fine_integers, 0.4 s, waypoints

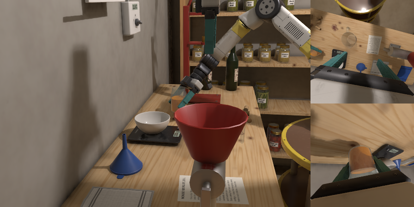R 726 -275 84, 55 47 -69, -64 77 1, 75. L 550 142 412, 0 0 -100, 0 100 0, 110. Camera 498 1100 548, 22 -92 -31, -97 -22 -3
72650,-27476,8363,-8026,22228,3501,7508,55013,14250,41208,13,-31394,-18,11000

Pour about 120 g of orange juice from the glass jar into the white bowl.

74236,-25102,15157,-8546,22016,2218,6511,54983,14257,41222,12,-31406,-3,11000
